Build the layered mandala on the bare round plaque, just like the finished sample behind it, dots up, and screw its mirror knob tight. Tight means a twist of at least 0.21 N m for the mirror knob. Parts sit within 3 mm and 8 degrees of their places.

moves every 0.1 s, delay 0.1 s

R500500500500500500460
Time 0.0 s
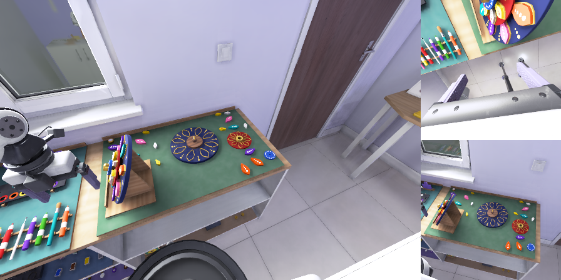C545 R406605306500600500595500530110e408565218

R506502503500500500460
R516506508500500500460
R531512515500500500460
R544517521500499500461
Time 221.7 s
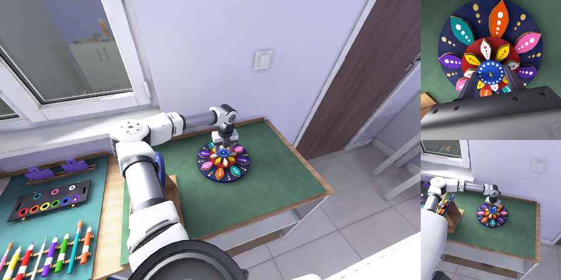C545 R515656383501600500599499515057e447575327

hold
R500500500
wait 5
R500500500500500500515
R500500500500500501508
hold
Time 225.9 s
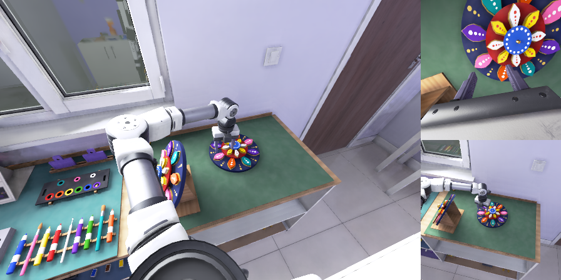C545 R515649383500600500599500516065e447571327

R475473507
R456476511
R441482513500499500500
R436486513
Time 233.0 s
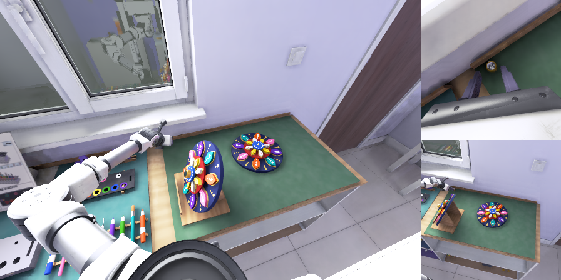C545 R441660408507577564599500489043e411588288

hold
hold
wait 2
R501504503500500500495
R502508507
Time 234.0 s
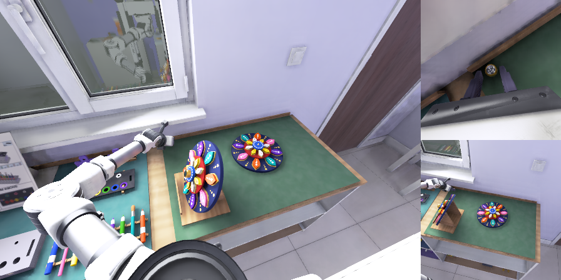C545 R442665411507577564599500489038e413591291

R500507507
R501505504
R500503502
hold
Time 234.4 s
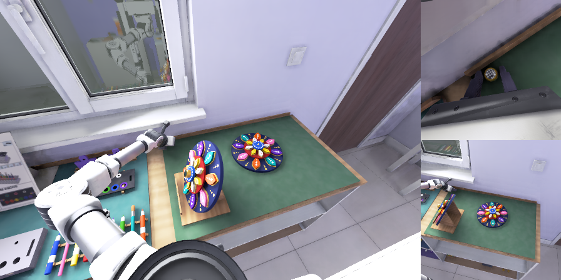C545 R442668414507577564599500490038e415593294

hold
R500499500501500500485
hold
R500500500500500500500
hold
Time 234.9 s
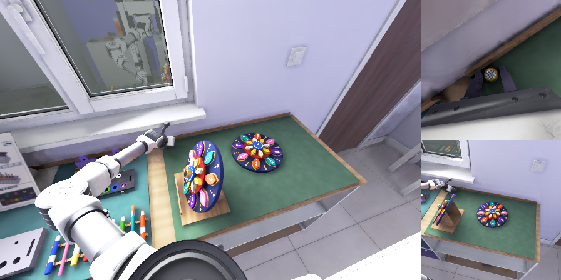C545 R442668414507576565599500490035e415593294

hold
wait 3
R502498492
R505497484
R508497473e488502477
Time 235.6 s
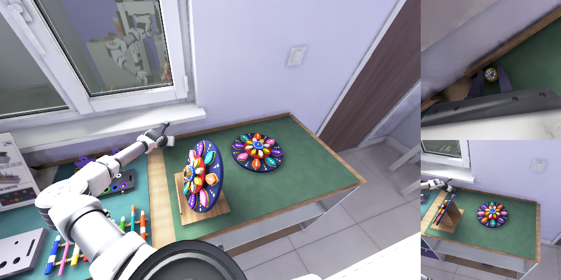C545 R443668413507576564599500490029e415593294

R511499466e487505472
R513500462e487506469
R512501464
R510503472
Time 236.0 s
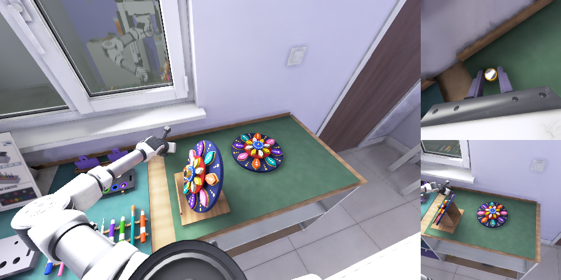C545 R447667401506576564599500490029e410594283

R506504482500500500514
R503503491500500500509
hold
hold
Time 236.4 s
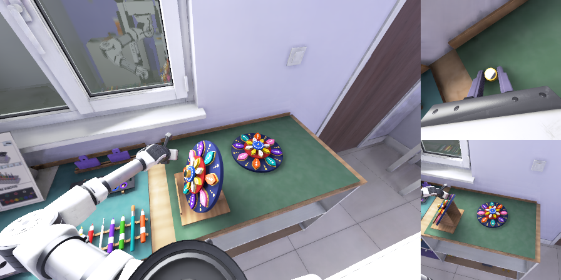C545 R449667392506576565599500490029e408596277

R500501500
hold
hold
hold
R499493494499500500500
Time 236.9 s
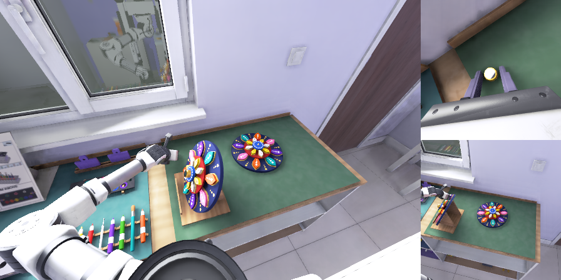C545 R449668392507576565599500490038e408596277

R498485487498499499507
R497479481492493497500
R498479479484487494500
R499479481477483492500
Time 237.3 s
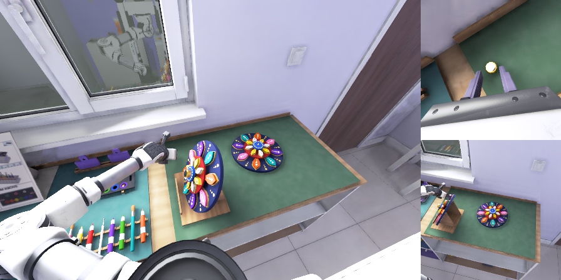C545 R448662387505580560600497496038e406591274

R500480486474482492500
R502484497473482494500e514477539
R503490508473482496500e521486550
R504496516473483497500
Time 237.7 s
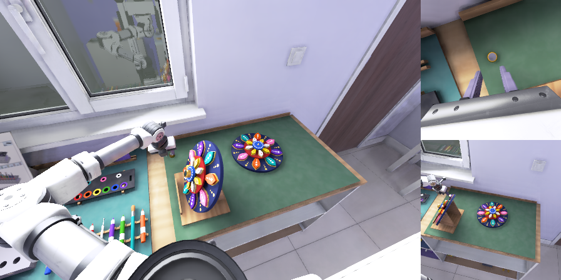C545 R448655383501596529597492522045e408579283

R504499520476486498500
R504505517483491499500
R503510513492496500500
R501511506
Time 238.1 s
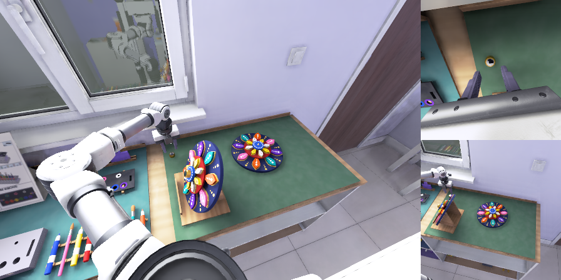C545 R449656389501600501592499540045e420578303

R500507503
hold
R500501500500499500500
hold
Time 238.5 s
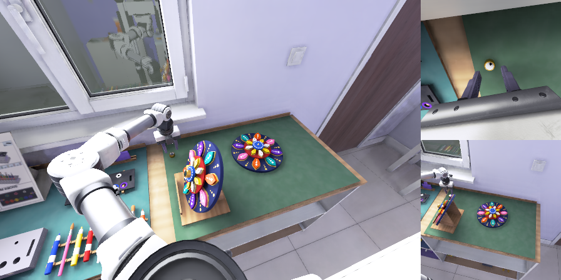C545 R449658391500600501592500540045e422580306

hold
hold
R499492500
R499487500
R498493501500498501500
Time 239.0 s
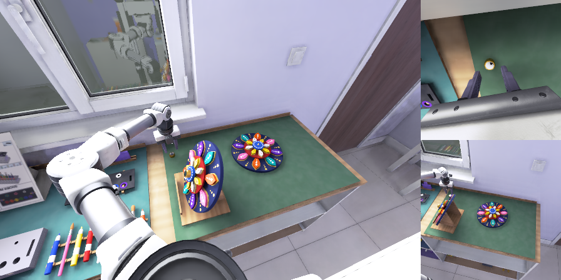C545 R449657390500600500591500541045e422580306

R498506501
R498511501
R499507500499499500500
hold
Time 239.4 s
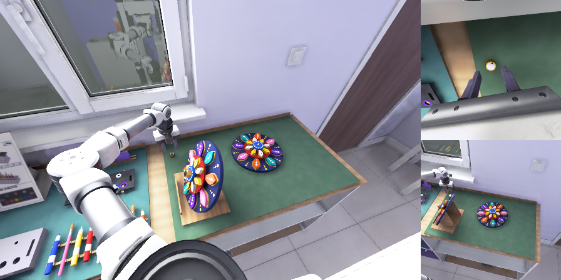C545 R448658391499600500590500543045e423579306

R501501500500500500500
R500501500
hold
hold
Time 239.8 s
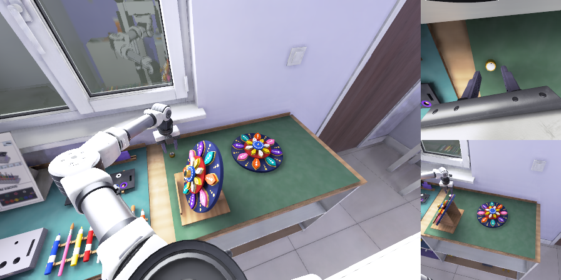C545 R448659391499600500590501543045e423580307

hold
R500513500500501500494
R500525501500502499500
R500528500
R500519501500501500504
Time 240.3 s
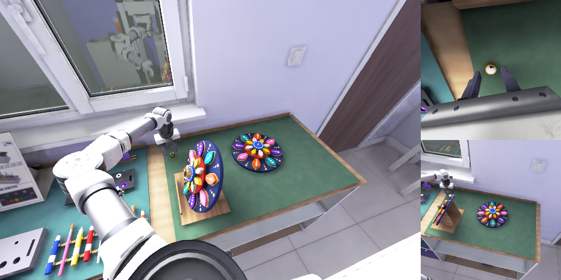C545 R448665391500600500591500541043e423583307

R500511500
R500506500
hold
R500501500
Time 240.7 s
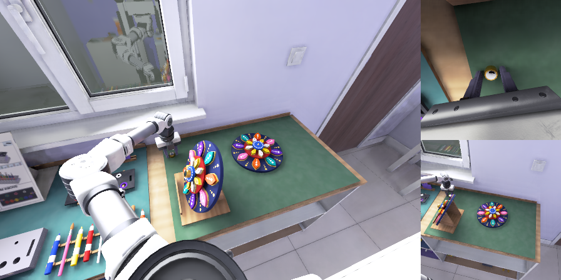C545 R448669391500600500591500541039e424586307

R500500500500500500478
hold
hold
hold
hold
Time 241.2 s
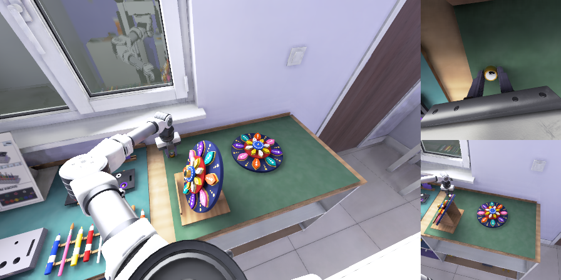C545 R448669391500600500591500541029e424586307

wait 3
R500489500500499500500
R502476500500497500500
R507458501500488500500
R515450501500477500500
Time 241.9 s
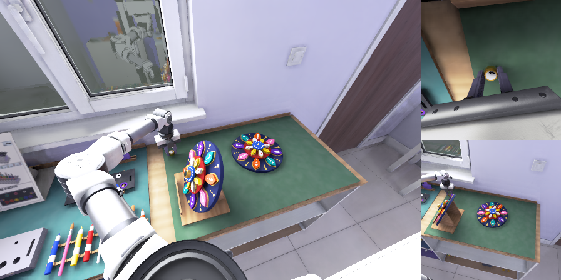C545 R449663391500600500590500544029e423583307

R532454502500466500500
R549467503500459499500
R561483504499454499500
R562494505500451499500
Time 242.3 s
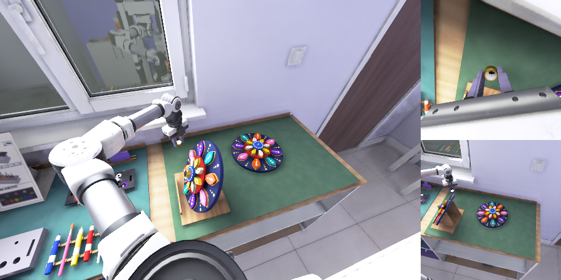C545 R463647392500600500559500580029e425574309

R561499504500450500500
R558500504500450500500
R557499504500450499500
R555500504500449499500
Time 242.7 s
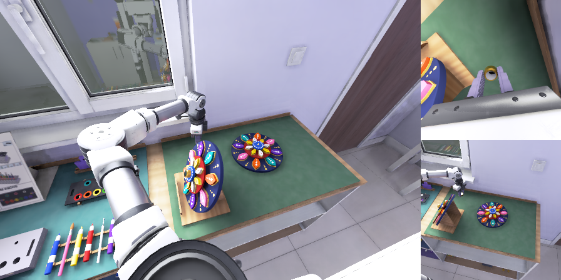C545 R487646393499600500495500600029e436571319

R555500504500449499500
R555500504500450500500
R556500504500450500500e535503519
R557499503500450500500
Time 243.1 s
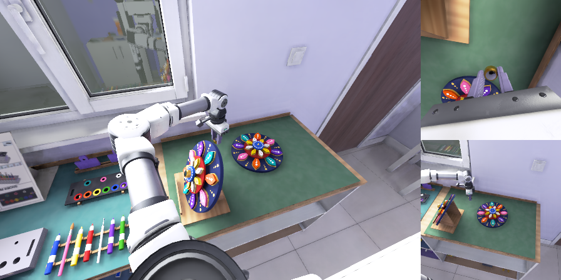C545 R509646395500600500433500574029e448571327

R559500503500450499500
R561500504500450499500
R564500504500451499500
R566499504500454500500
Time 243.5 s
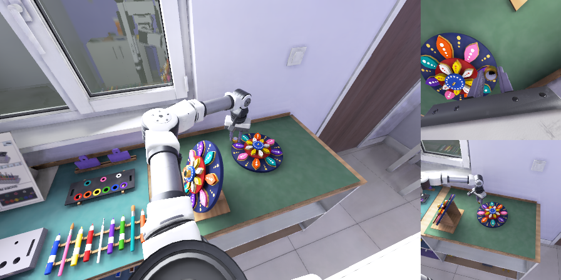C545 R532647396500600499401500514029e465572334

R565500504500460500500
R560501504500468500500
R543506503500480500500
R526510502501490500500
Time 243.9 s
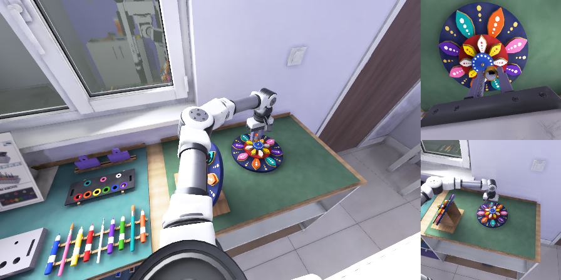C545 R557647397500600499407500464029e488573338

R510511501
R503507500
hold
hold
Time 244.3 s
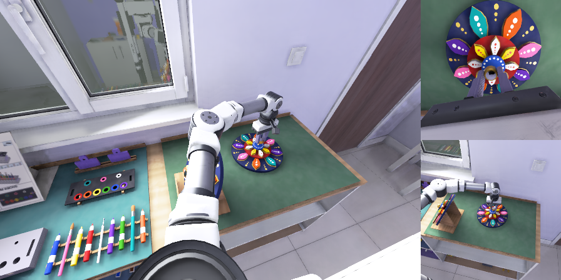C545 R561651398500600500409500459029e495576338

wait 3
R498501499499500501500
R495503497
R496504497
R498503499
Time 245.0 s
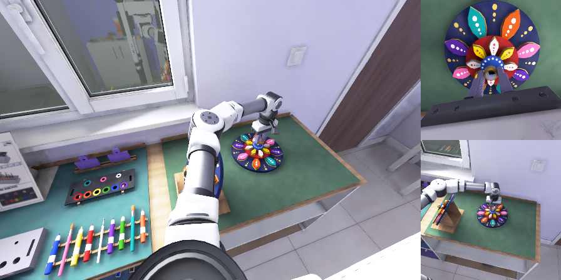C545 R560651397499600499409499459029e494576339

hold
R500500500500500501500
hold
hold
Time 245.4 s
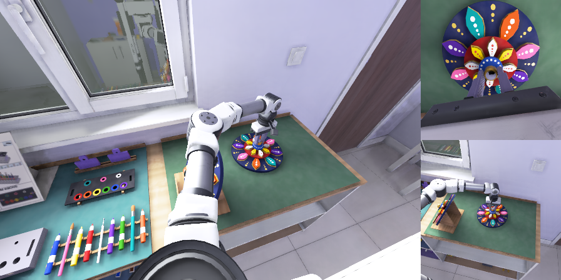C545 R560652397499600499409498459029e494576339

hold
R500501500
R500503500
R500505500
R500506500
